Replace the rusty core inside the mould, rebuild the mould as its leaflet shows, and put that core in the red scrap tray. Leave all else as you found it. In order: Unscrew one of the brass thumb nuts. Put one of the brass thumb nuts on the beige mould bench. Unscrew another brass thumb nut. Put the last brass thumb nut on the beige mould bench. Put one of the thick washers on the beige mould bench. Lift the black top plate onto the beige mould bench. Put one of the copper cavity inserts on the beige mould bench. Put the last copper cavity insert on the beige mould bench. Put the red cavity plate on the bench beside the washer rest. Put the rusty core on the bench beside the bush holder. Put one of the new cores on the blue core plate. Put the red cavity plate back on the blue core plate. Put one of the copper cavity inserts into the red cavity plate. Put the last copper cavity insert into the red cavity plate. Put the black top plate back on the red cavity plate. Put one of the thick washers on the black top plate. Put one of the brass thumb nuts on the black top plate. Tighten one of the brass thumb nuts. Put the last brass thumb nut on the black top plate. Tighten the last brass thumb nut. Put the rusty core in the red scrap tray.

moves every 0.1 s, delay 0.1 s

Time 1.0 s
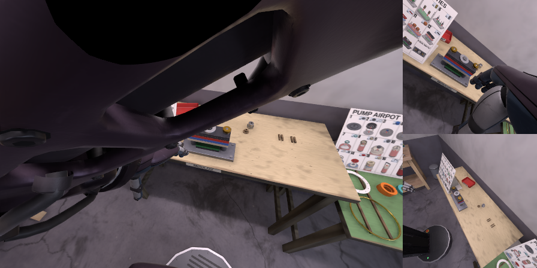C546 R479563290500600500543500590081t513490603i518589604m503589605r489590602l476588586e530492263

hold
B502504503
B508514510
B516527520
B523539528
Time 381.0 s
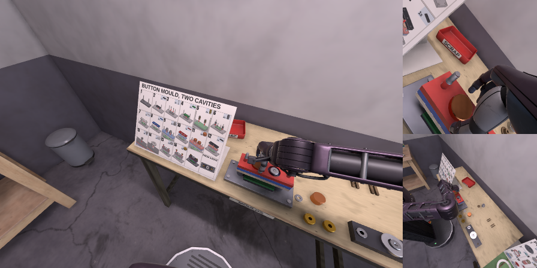C546 R549610324500600500515500599035t513506605i513571605m505536562r492534556l483533550e601549264

R499504501t500506500i500495500m500500499r500500499
R499506501t499500500i499500500m500501500r500499500
R499506501t499500500i499501500r500499500
Ri500502500r500500501
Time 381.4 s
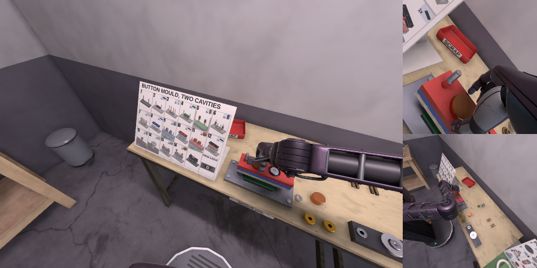C546 R549612325500600500515500599032t513508605i512570605m505537562r492533556l483533550e601550265

Rr500501500
Rm500499500
Rt500505500i500495500
hold
Ri500495500
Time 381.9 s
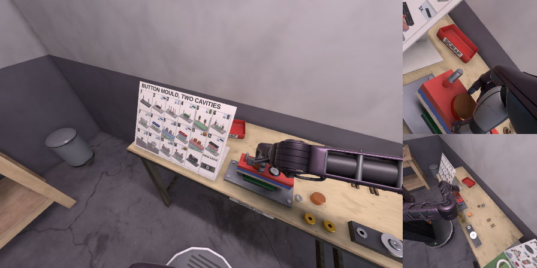C546 R549612325500600500515500599031t512509605i513568605m505536562r492534556l483533550e601551265

Rt500504500i500498500
Rt500504500i500499500
Rt500504500
Rt500501500
Rt501505499i501494499r500500499
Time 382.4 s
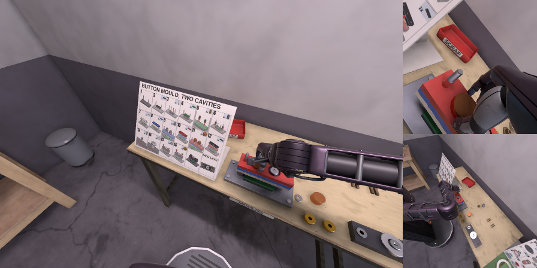C546 R549612325500600500515500599026t512513605i512567606m505536562r492534556l483533550e601551265

Rt501507499i501491499m500500498r500500498l500500498
Rt501508499i501491499m500500497r500500497
Rt500510499i500491499l500500498
Rt501511498i501490498m500500497r500500498l500500498
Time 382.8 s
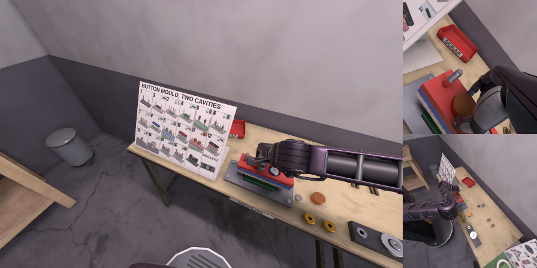C546 R549612325500600500515500599022t513515604i513563605m505536560r492534553l482533548e601551265

Rt500513498i501489498r500500498l500500498
Rt501514498i502487498m500500497r500500498l500500498
R499498500t501515497i502486497r500500498l500500498
R499496500t501516497i502485497m500500497r500500498
R499494500
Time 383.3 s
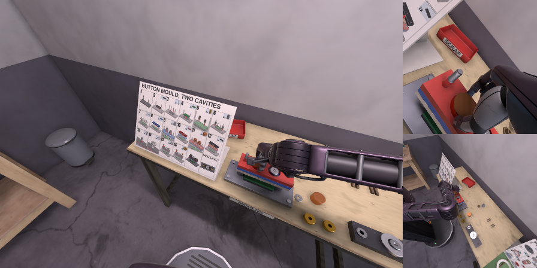C546 R549612325500600500515500599022t513515604i513562605m505536556r492534550l482533545e601551265

R499492500m500500498r500501498l500501499
R499492499
R498492499
R498492500m500501499r500501499l500501499e499492500
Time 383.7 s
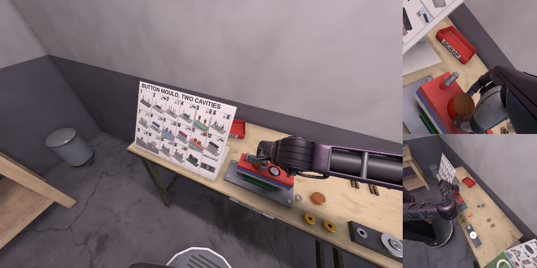C546 R549610325500600500515500599021t513515605i514562605m505536554r492535548l482534544e601549264

R498492500
R499493500
R499494499
R499493500
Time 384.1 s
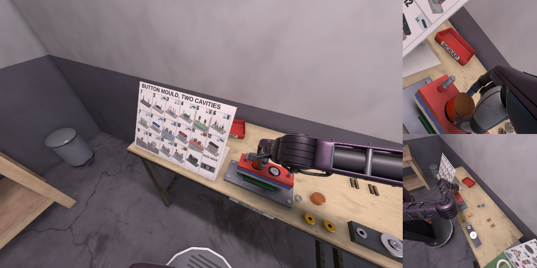C546 R549607325500600500515500599022t513515605i514562605m505537553r492536548l482535543e601547264

R498493500
R498494500
hold
hold
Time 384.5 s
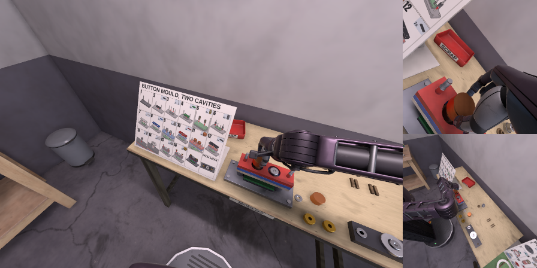C546 R549605325500600500515500599022t513515605i514562605m505537553r492536548l482535543e600546264

hold
R500496499
R501491498
R505485497
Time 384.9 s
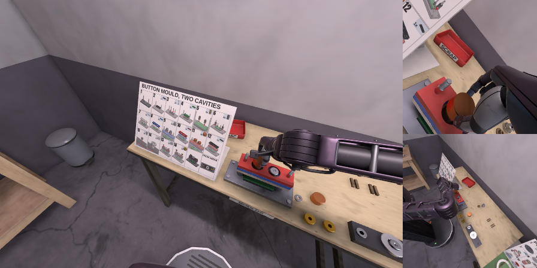C546 R549604325500600500515500599022t513515605i514562605m505537553r492536548l482535543e600545264

R509482495
R517483492
R525486488
R533489484
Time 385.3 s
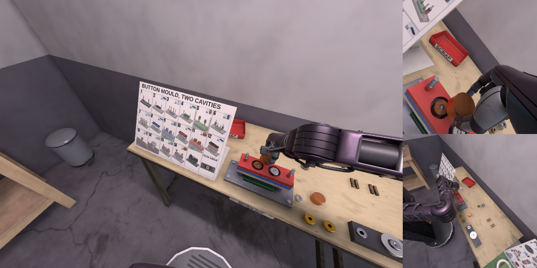C546 R554598322500600500515500599022t513515605i514562605m505537553r492536548l482535543e603542259

R539491482
R543494481
R544498481
R543502482e511506456
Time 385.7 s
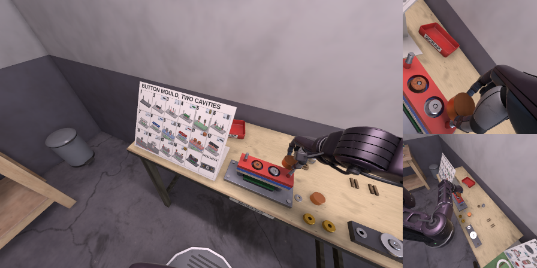C546 R570596316500600500515500599022t513515605i514562605m505537553r492536548l482535543e610543243

R543504483
R543505485
R544508485t503516497
R544511485
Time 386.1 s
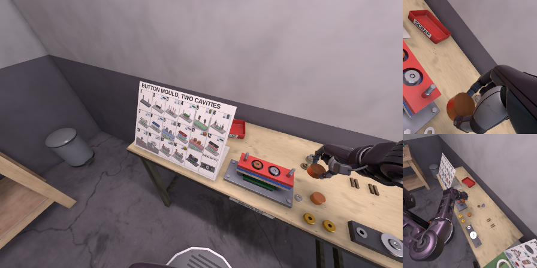C546 R587597309500600500515500599022t513515605i514562605m505537553r492536548l482535543e613546227

R542515485
R539519485
R537523486
R534527486
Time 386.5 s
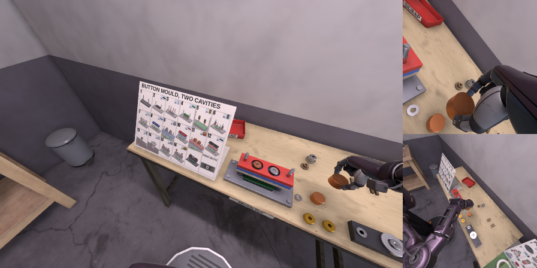C546 R603604304500600500515500599022t514516605i513562605m505537553r492536548l482535543e614551216

R530530487t500516497i501485497
R524536490
R518540492
R511540496e501506505
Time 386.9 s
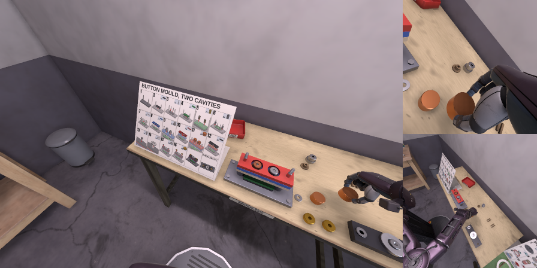C546 R614616299500600500515500599022t514516605i513562605m505537553r492536548l482535543e614555211

R506536497
R502529499
R500525499
R499519500
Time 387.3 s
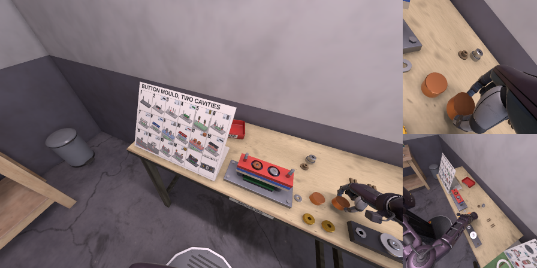C546 R617630298500600500515500599022t514516605i513562605m505537553r492536548l482535543e614558213

R499513500
R498506500
hold
hold
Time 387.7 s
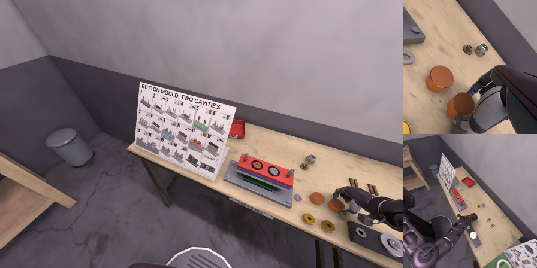C546 R617635298500600500515500599022t514516605i513562605m505537553r492536548l482535543e614560215

R499499500
hold
hold
R499500500
hold
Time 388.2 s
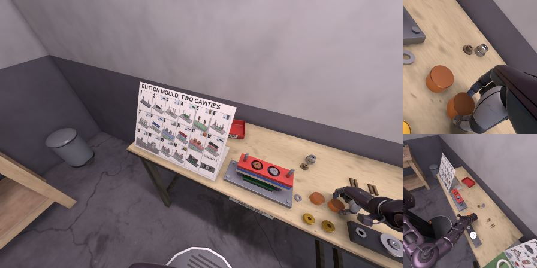C546 R617635298500600500515500599022t514516605i513562605m505537553r492536548l482535543e614560215

R499501500
R499501500
R499501500
R499501500t500515497
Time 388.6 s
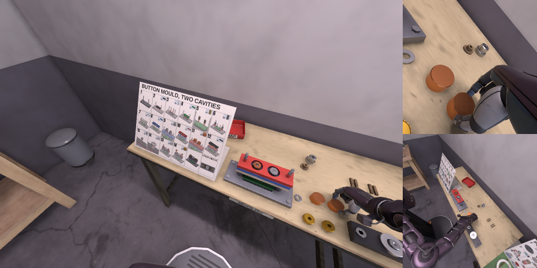C546 R617636298500600500515500599022t514516605i513562605m505537553r492536548l482535543e614560215

R499501500
R499501500
R499501500
R499499500
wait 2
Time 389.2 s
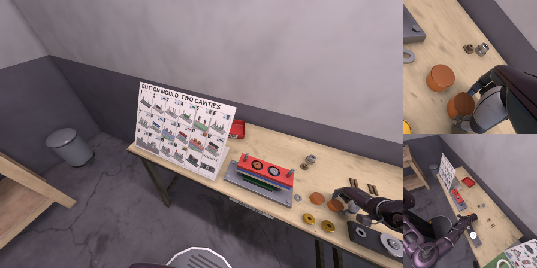C546 R617636298500600500515500599022t513516605i513562605m505537553r492536548l482535543e614561216

hold
hold
hold
R499500500
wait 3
R499500500t500508499i501492499
Rt501500500i500499500
Rt500498500i500502500
Rt500496500i500504500
Rt500491500i500509500m500500502r500500501l500500501
R499500500t500493500i500507500m500500505r500499504l500500503
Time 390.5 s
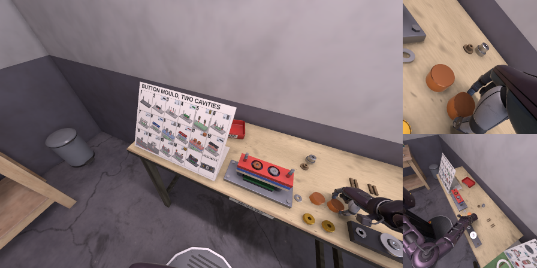C546 R617636298500600500515500599027t513512605i513566606m505537553r492536548l482535543e614561216

Rm500500505r500499503l500499503
Rt500499500m500500505r500499505l501497503
Rm500500504r500499504l501498503
Rm500499503r500499504l500499503
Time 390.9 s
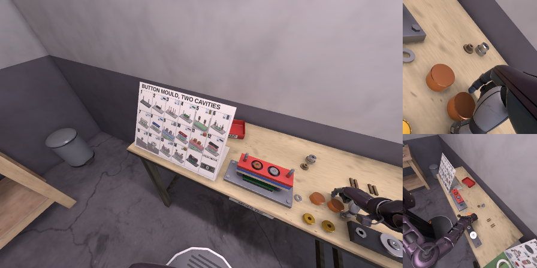C546 R617637298500600500515500599036t513506605i513572606m505537559r492534553l482533547e614561216

hold
Rm500500501
Rl500500501
R499498500
R499493500
R498485500
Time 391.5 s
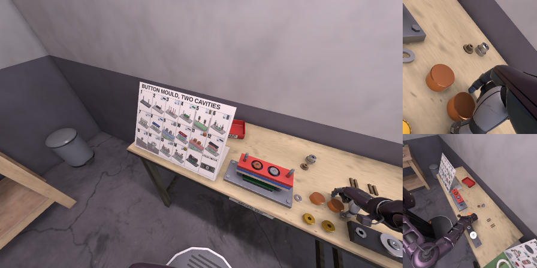C546 R617636298500600500515500599035t513506605i513572606m505537562r492533556l482533550e614561216

R497476500
R496469500
R494472500
R493479501
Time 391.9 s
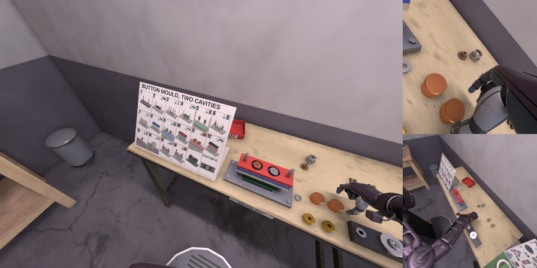C546 R617627298500600500515500599035t513506605i513572606m505537562r492533556l482533550e614558213

R494488501
hold
hold
hold
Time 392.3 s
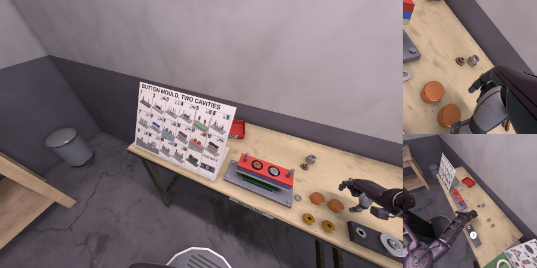C546 R615623298500600500515500599035t513506605i513572606m505537562r492533556l482533550e614557211

hold
Rt500499500i501502500m500500504
Rt500493500i503508500m499504519
Rt500487500i505513500m499521536
Rt500485499i505514499m500541536
Ri504508498m501543522
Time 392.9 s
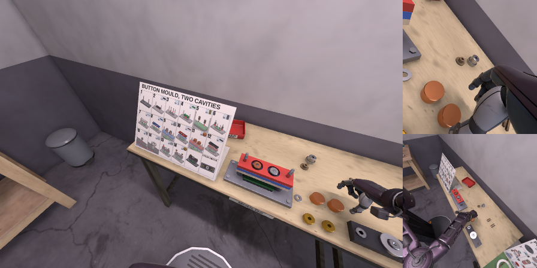C546 R615623298500600500515500599050t513499605i516581606m504541584r492533556l482533550e614557211

Rm501530506
Rm501516500
hold
hold
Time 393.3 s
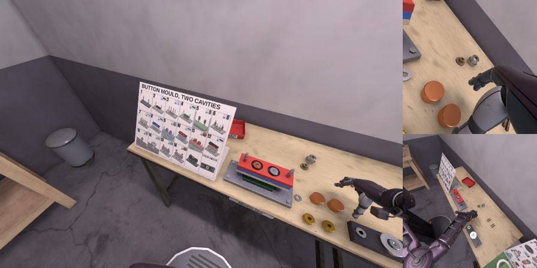C546 R615623298500600500515500599081t513490603i519586605m505586606r492533556l482533550e614557211

R496493501500501500500
R492486503500502500500
R487477505500503500500
R482472507500504500500t500501501i500502500m500499500
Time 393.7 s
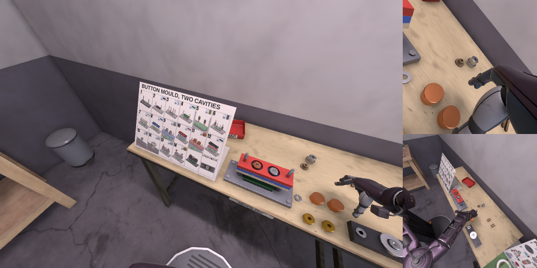C546 R614621299500600500516500599081t513490603i519585605m506589606r492533556l482533550e614557211

R474466510500505500500
R467464512500506500500t500502501m500498500
R459466514500507500500
R453470516500507500500i500499500m500501500e500484530
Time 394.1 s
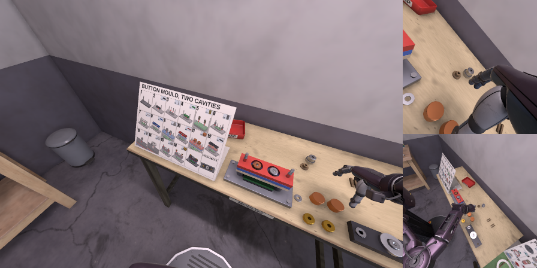C546 R605609302500600501523500597081t513491604i520587605m506588605r492533556l482533550e614554213

R448476517500507500500t500505501i500496501m500498500r500501499
R447481518500507500500t500502501i500499501r500501500
R445487519499507500500
R445492521500507500500m500501500e487481558
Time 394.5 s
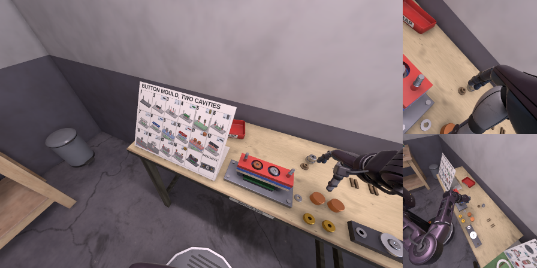C546 R587599308500600501532499595078t513495605i520585606m505586605r492534555l482533550e614548227

R444499522500507500500i500499500m500499500e479473562
R446503521500507500500t500501500m500501500e471467562
R449512519500506500500t500505501i500499500m500498500e465469559
R457520517500504500500t500501500i500499500m500497500e464477551
